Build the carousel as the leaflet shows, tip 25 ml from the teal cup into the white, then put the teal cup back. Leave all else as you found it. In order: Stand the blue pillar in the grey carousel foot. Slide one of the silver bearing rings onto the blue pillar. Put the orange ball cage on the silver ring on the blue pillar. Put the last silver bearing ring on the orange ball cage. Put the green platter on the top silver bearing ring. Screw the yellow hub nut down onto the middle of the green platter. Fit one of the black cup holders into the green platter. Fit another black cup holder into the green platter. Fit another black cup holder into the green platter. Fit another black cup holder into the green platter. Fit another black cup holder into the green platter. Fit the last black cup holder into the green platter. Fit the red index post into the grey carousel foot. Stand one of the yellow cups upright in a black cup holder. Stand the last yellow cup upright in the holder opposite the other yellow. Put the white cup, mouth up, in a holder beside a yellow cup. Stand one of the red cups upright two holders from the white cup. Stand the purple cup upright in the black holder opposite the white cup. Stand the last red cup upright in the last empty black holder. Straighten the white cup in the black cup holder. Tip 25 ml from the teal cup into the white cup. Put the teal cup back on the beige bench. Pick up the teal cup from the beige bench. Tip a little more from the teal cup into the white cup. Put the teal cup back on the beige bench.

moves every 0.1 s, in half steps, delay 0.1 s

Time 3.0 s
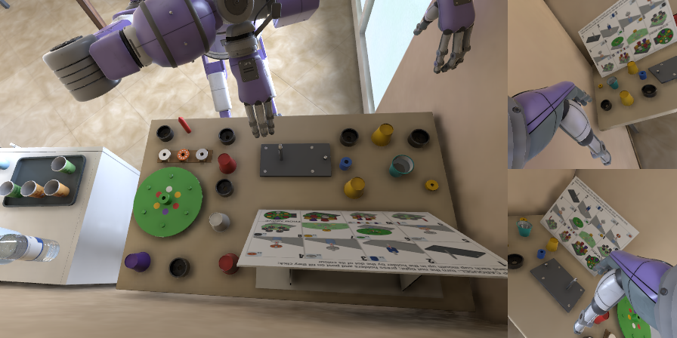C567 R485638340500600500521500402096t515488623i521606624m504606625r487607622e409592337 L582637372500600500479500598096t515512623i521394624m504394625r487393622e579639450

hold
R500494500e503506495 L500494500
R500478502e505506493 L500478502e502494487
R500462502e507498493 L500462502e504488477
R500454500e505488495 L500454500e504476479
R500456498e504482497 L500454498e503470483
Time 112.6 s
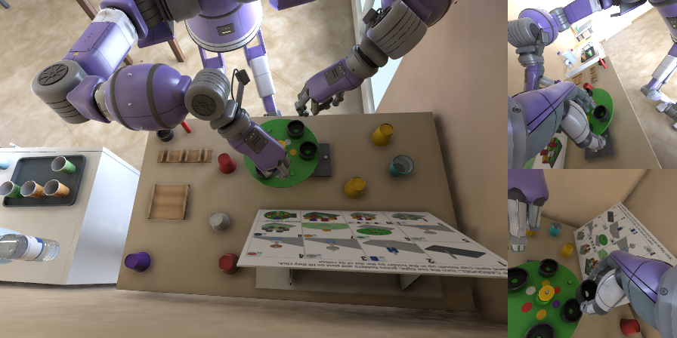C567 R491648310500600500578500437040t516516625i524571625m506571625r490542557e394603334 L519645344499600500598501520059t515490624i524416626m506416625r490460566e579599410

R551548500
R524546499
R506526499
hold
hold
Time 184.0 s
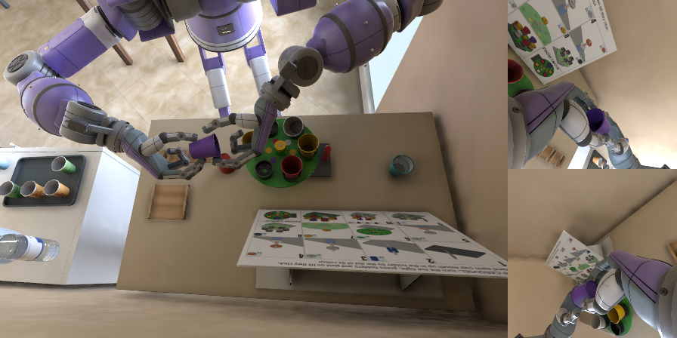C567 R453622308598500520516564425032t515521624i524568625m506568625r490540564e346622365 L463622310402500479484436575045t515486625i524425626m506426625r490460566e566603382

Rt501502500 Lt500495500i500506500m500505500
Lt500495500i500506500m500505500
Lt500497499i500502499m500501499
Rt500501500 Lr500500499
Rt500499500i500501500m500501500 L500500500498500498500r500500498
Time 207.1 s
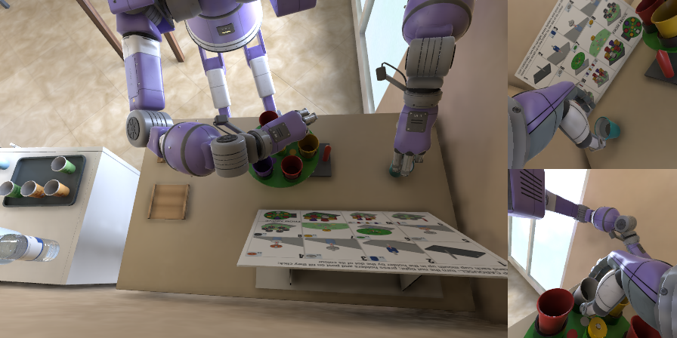C567 R503654337523587544588462528050t515514624i523579625m506580625r490540566e411648338 L565660317525597492531500595060t515491624i523416625m507416626r490460566e581611414

Rt500504500i500495500m500495500
Rt500504500i500495500m500495500
Rt500499500i500496500m500495500
Rt500501500i501500500m500499500
Rt500502500r500500499
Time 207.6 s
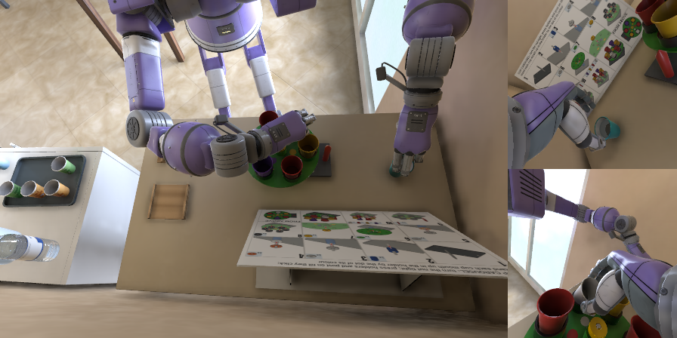C567 R503654337523587544588462528042t515516625i524574625m506573626r490540566e411649339 L565660317525597492531500595060t515491624i523416625m507416626r490460566e581611414

Rt500504500i500499500r500500498
Ri499499500m500499500
hold
hold
R497488493i500498500
R494476489498500500500
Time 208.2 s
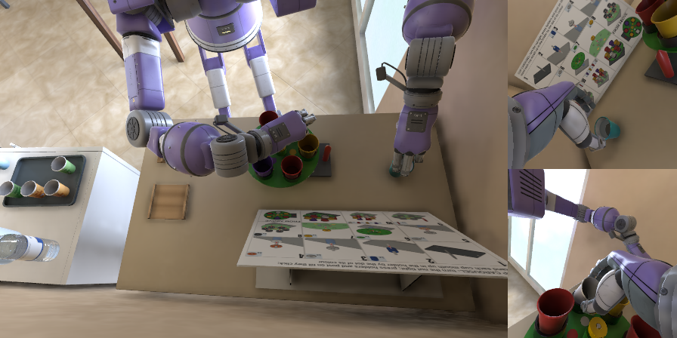C567 R503654337523587544588462528042t515518625i523574625m506574626r490540564e411649339 L565660317525597492531500595060t515491624i523416625m507416626r490460566e581611414

R497474494491500506500
R501482504483500509500
R506486511478500512500
R507490513474500515500
R509492517472500515500
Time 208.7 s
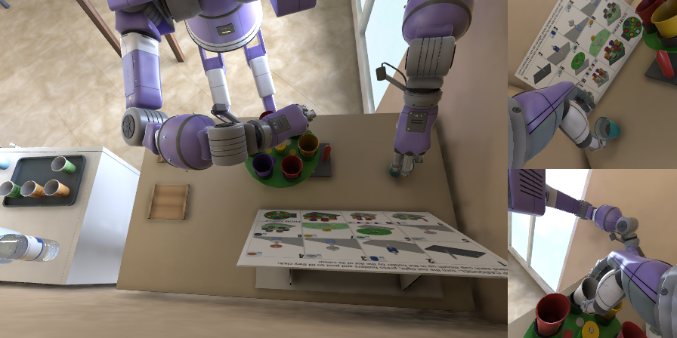C567 R502649336518592534590471532041t515518625i524574626m506574626r490540564e412643336 L565660317525597492531500595060t515491624i523416625m507416626r490460566e581611414

R509492517472500513500
R509492517472500513500
R507494517472500515500
R507494513476500513500
R506496511481500510500
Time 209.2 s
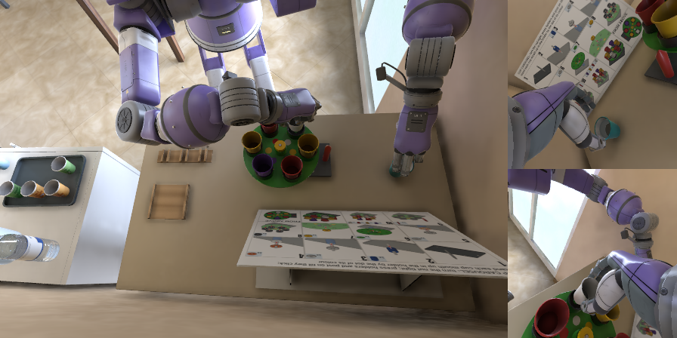C567 R504648339504599509593493536041t515518625i524574626m506574626r490540564e415633333 L565660317525597492531500595060t515491624i523416625m507416626r490460566e581611414

R503498506
hold
R498500498500500500500
Rt500503499m500498499
R500500500
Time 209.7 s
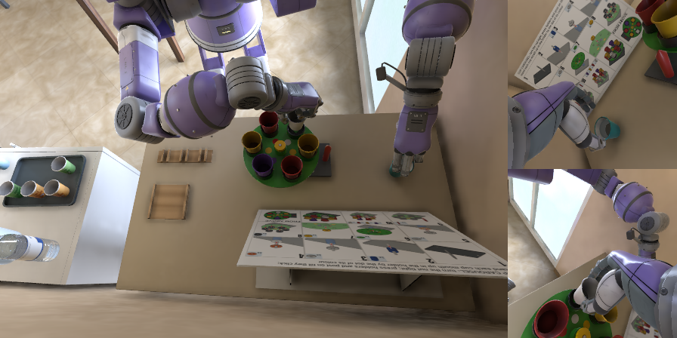C567 R504647340500600501593500537041t515518625i524574626m506574626r490540564e417630333 L565660316525597492531500595060t515491624i523416625m507416626r490460566e581611414

hold
hold
R500514502
R500526502e494508501
R500530500498500500500
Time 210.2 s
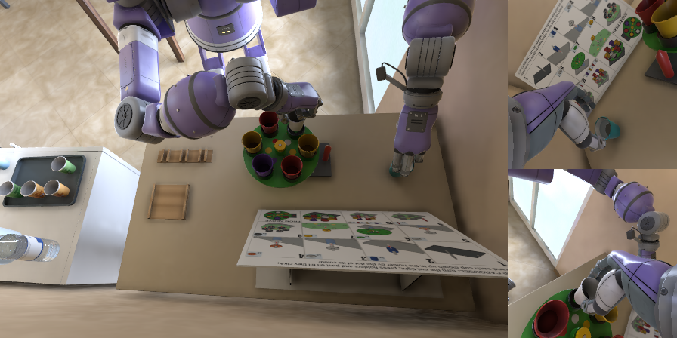C567 R505648341500600501593500537040t515518624i524573626m506573625r490540564e417631333 L565660317525597492531500595060t515491624i523416625m507416626r490460566e581611414

R500526500
R500524502
R500520500
R500512500
hold
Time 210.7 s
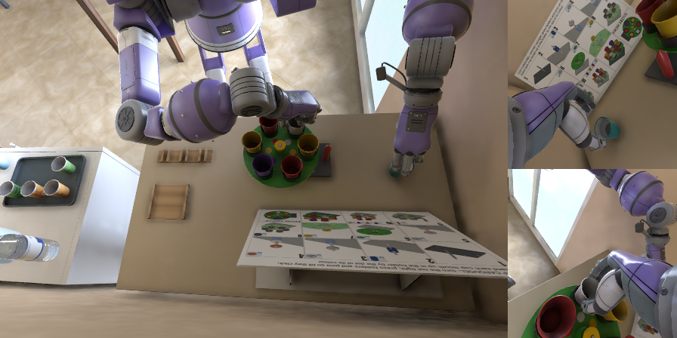C567 R505655341500600500593500537040t515519624i524573626m506573625r490540564e415634334 L565660317525597492531500595060t515491624i523416625m507416626r490460566e581611414

hold
L504524497498498500500t500499500
R500500500500502500500t500501500m500499500 L509544496
Rt500499500i500501500m500501500 L512550498
R500500500500502500500t500498500i500502500m500502500 L509540496
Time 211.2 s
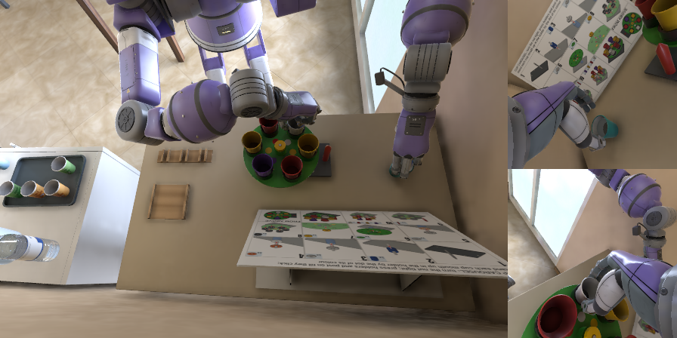C567 R505656341500600500593500536040t515519624i524573626m506573625r490540564e415634334 L566665316525597492530500595060t515491624i523416625m507416626r490460566e581612414

Rt500498500i500503500m500503500 L508534499
R500500500500502500500t500497500i500503500m500503500 L508526499
Rt500494500i500507500m500507500r500500501 L506518499e499496496
R500498500500502500500t500493500i500508500m500508500 L502512500e499492496
R500486500500498500500r500500502 Le500494498
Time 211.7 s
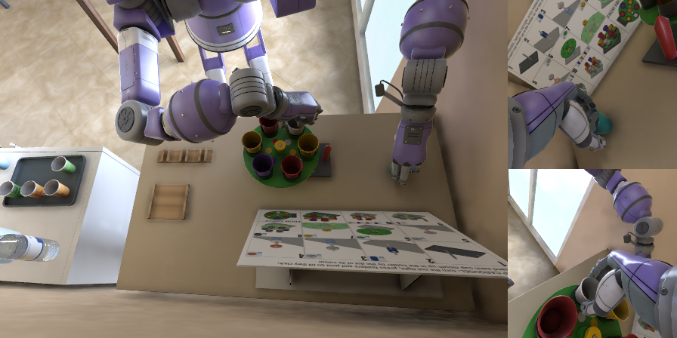C567 R505655341500600500594500535052t515513624i524580626m506580625r490540564e415634334 L568674315525597492531500595059t515491624i523416625m507416626r490460566e581613413

R500472500500494500500
R500466500
R500474500
R500484500
hold
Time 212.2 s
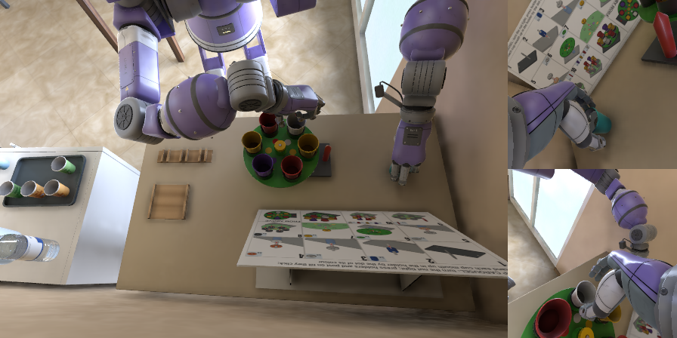C567 R504650341500600500593500537060t515509624i524584626m506584625r490540566e416631333 L568674315525596492531500595059t515491624i523416625m507416626r490460566e581613413

hold
hold
Lt500495500i500505500m500505500
hold
Lt500495500i500505500m500505500
L500500500500502500500t500496500i500505500m500506499
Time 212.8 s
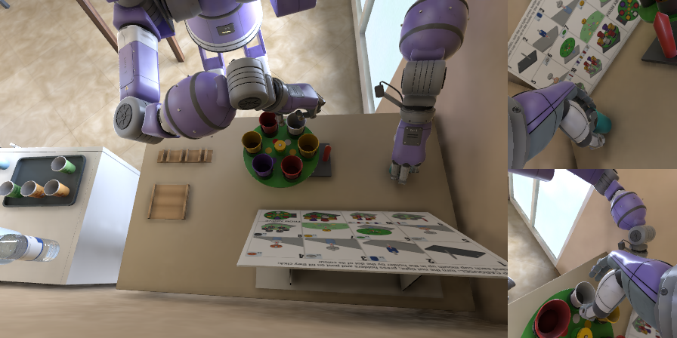C567 R505649341500600500593500537060t515509624i524584626m506584625r490540566e416630333 L568674315525596492531500595051t515487624i523421625m507420626r490460566e581613413

Lt500496500i500505500m500506499
Lt500496500i500504500m500505500
Lt500496500i500504500m500504500
Lt500501500i500504500m500499500
Li500504500m500499500
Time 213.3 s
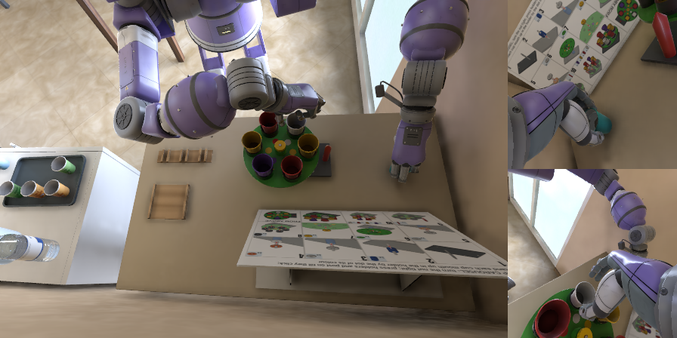C567 R505649341500600500593500537060t515509624i524584626m506584625r490540566e416630333 L568674315525596491531500595041t515483625i523428625m507426625r490460566e581613413

Lt500497500i500499500m500502500
Lt500494500i500499500r500500498
Lt500494499r500500497
Li500502500m500503499r500500497
Li500503500m500504499r500499498
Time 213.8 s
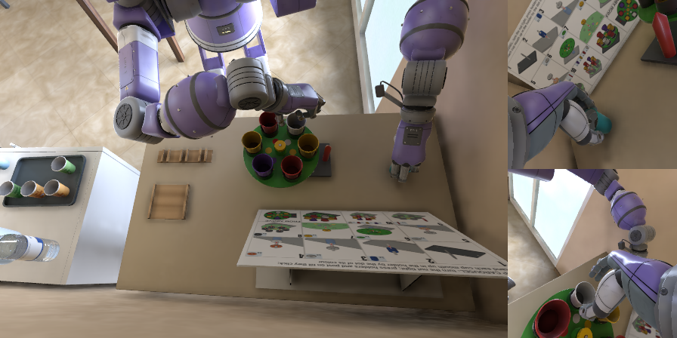C567 R505649341500600500593500537060t515509624i524584626m506584625r490540566e416630333 L568674315525596491531500595039t515481624i524427625m507426626r490460564e581613413

Lr500499498
hold
hold
hold
hold
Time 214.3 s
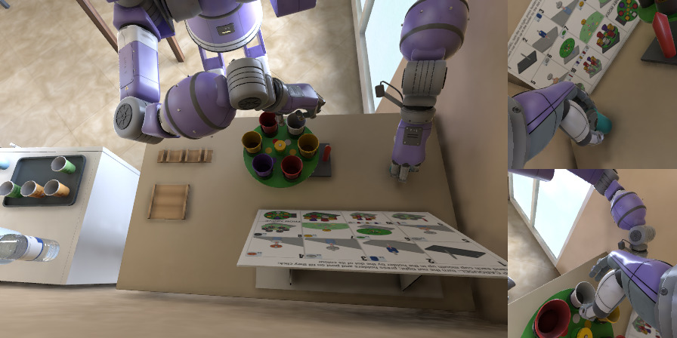C567 R505649341500600500593500537060t515509624i524584626m506584625r490540566e416630333 L568674315525596491531500595038t515481624i524429626m507427625r490459561e581613413

hold
hold
hold
hold
R484488491 L500482500
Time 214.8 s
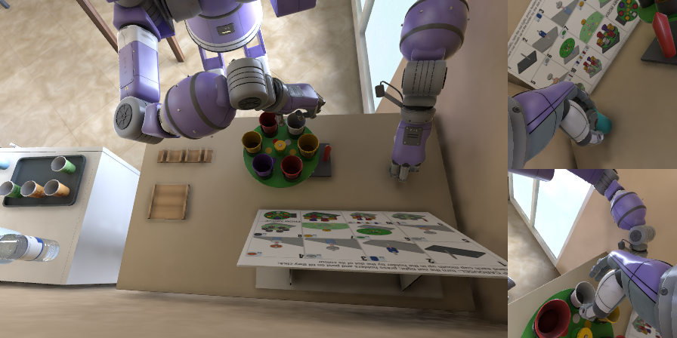C567 R505649341500600500593500537060t515509624i524584626m506584625r490540566e416630333 L568674315525596491531500595038t515481624i524429626m507428625r490459561e581613413

R464478480 L498464500
R437478467 L487450505500506500500
R416484457 L472446511500512500500
R403490451 L453444521500518500500
R400494448 L440446526500522500500
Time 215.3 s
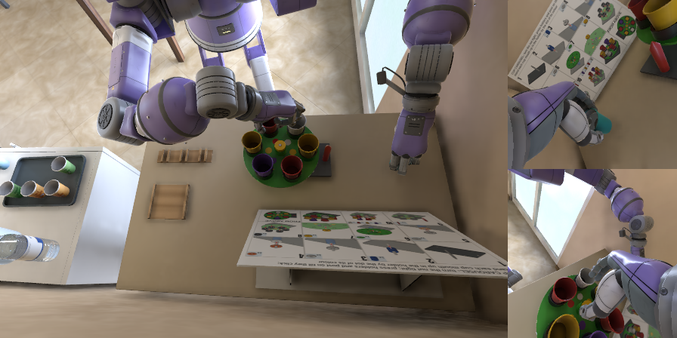C567 R490645333500600500593500537060t515509624i524584626m506584625r490540566e406630333 L564663317524596490537501593038t515481624i524429626m507428625r490459561e582610415

R405496451e427496512 L434452529502528500500
R412498454e435492512 L432456529502532502500
R432500464 L432460529500536502500
R452500472 L432462529500540500500
R475500488 L436466526500540500500
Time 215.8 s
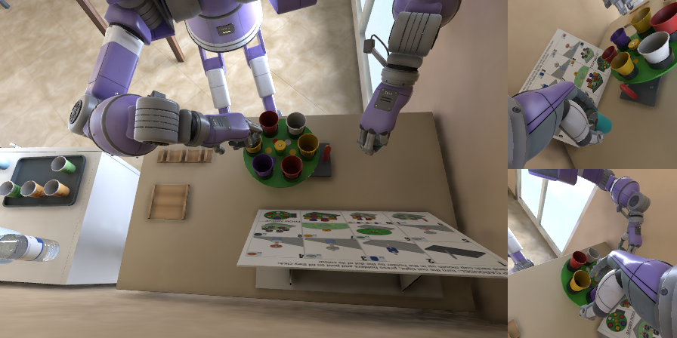C567 R468644321500600500593500537060t515509624i524584626m506584625r490540566e388630336 L546651324521596483562501579038t515481624i524429626m507428625r490459561e582608418

L436470526502542500500
L434470527502542502500
L434470529500540502500
L430472530500540500500e497494482
L426472530500538500500
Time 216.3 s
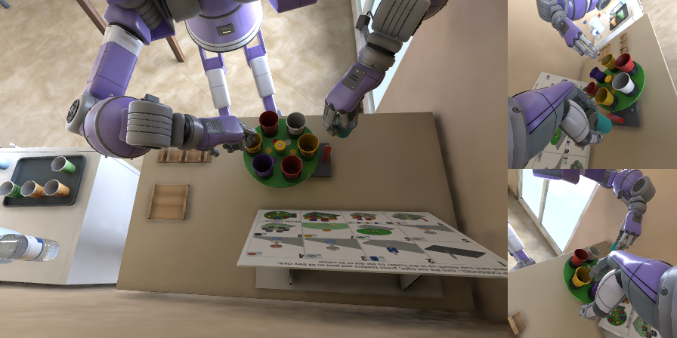C567 R466644321500600500593500537060t515509624i524584626m506584625r490540566e386630336 L529642332513596477586501550038t515481624i524429626m507428625r490459561e581604416

L422474531502534502500
L426478530500528502500
L430488530500522500500
L440496526500516500500
L457510518500512500500
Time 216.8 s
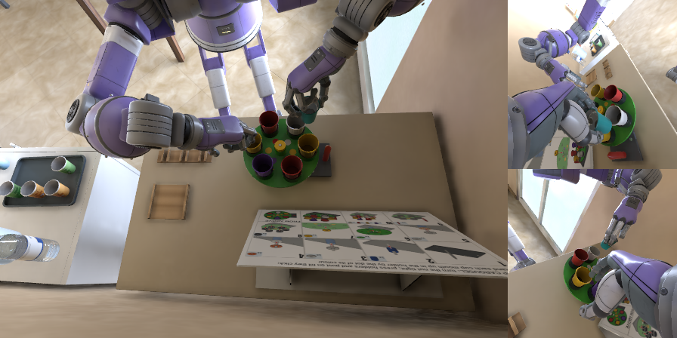C567 R466644321500600500593500537060t515509624i524584626m506584625r490540566e386630336 L507637340507596474597500524038t515481624i524429626m507428625r490459561e579600409

L475518509500508502500
L489514504
hold
hold
hold
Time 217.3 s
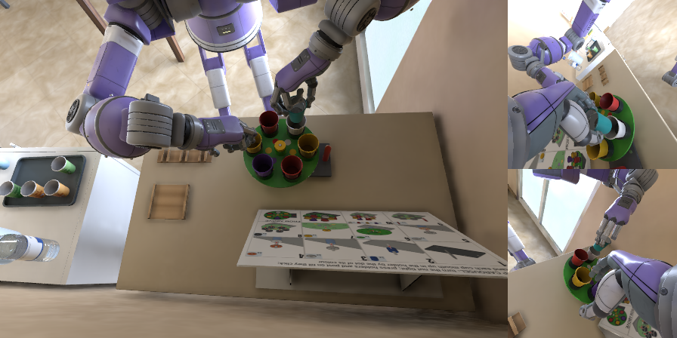C567 R466644321500600500593500537060t515509624i524584626m506584625r490540566e386630336 L504640342505596474598501521037t515481624i524429626m507428625r490459561e578600407

hold
hold
hold
hold
hold
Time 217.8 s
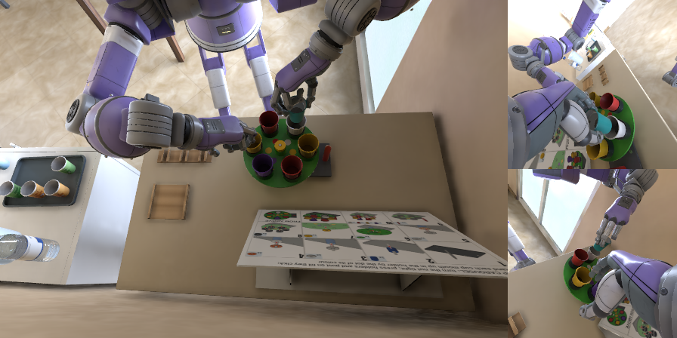C567 R466644321500600500593500537060t515509624i524584626m506584625r490540566e386630336 L504640342505596474598501521037t515481624i524429626m507428625r490459561e578600407

hold
hold
hold
hold
hold
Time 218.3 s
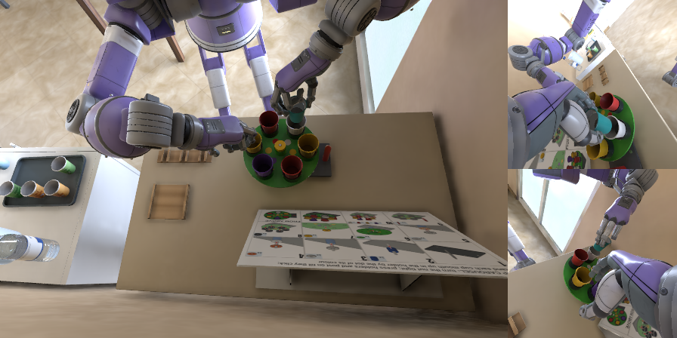C567 R466644321500600500593500537060t515509624i524584626m506584625r490540566e386630336 L504640342505596474598501521037t515481624i524429626m507428625r490459561e578600407

hold
hold
hold
L499502504513502502500
L498504509525502503500
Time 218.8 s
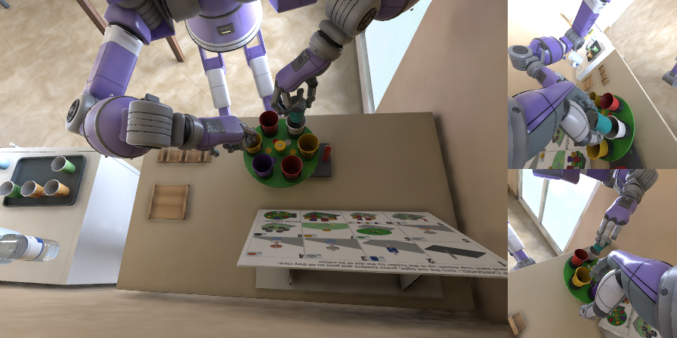C567 R466644321500600500593500537060t515509624i524584626m506584625r490540566e386630336 L504640342504597477598500521037t515481624i524429626m507428625r490459561e578600407

R500500498 L498504509532500506500
L497504507532500506500e493508473
R500500500 L499504504530500507500
L499506504530500507500
L500504502529500505500
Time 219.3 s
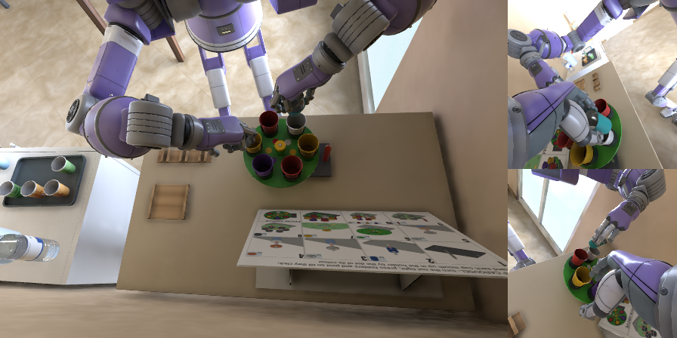C567 R466644320500600500593500537060t515509624i524584626m506584625r490540566e386630336 L503641345499600502598500520037t515481624i524429626m507428625r490459561e576601401

L500504500529500505500
L500506498530500507500
L502508498530500507500
L502506498521500504500
L500506498515500501500
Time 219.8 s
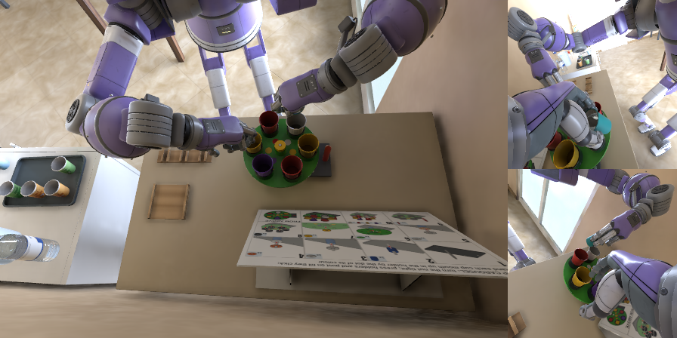C567 R466644320500600500593500537060t515509624i524584626m506584625r490540566e386630336 L503642346494596529598500520037t515481624i524429626m507428625r490459561e573601394

L500504498511500502500
L500504498511500502500
L500504500511500502500
L500504498511500502500
L500506498511500502500
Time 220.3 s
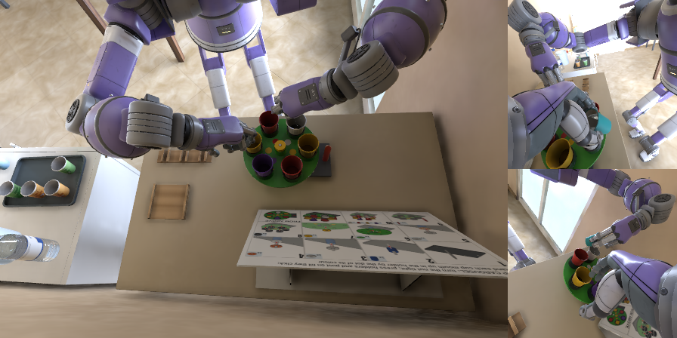C567 R466644320500600500593500537060t515509624i524584626m506584625r490540566e386630336 L503643346492592539598500520037t515481624i524429626m507428625r490459561e571603390

L502504498511500502500
L502504500511500502500
L500502500511500502500
L500502500511500502500
L500504498511500502500
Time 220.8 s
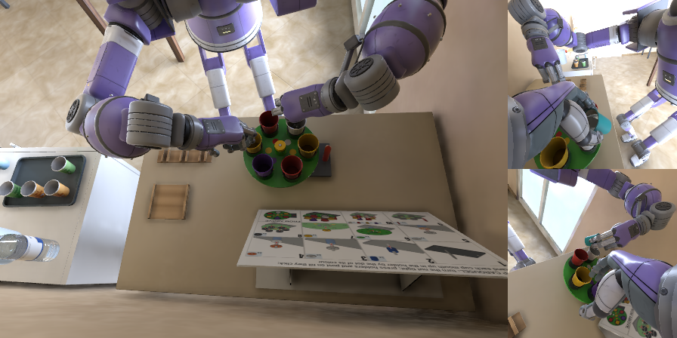C567 R466644320500600500593500537060t515509624i524584626m506584625r490540566e386630336 L503644346490587548598500520037t515481624i524429626m507428625r490459561e570604388

L500504498511500502500
L500502498511500502500
L500502498511500502500
L500502498511500502500
L502502498511500502500
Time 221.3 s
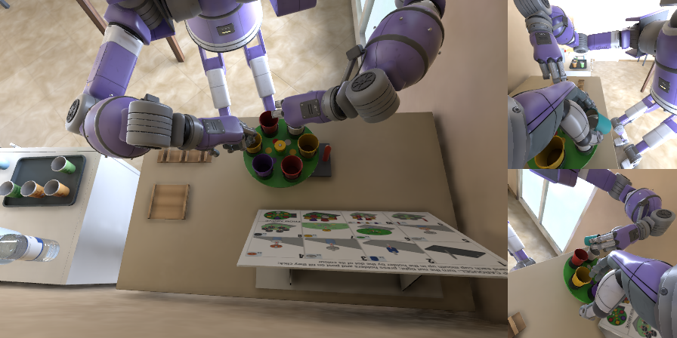C567 R466644320500600500593500537060t515509624i524584626m506584625r490540566e386630336 L503645346489582556598500520037t515481624i524429626m507428625r490459561e569605385

L502504498511500502500
L500502498511500502500
L500502498511500502500
L502502498511500502500
L502502498511500502500
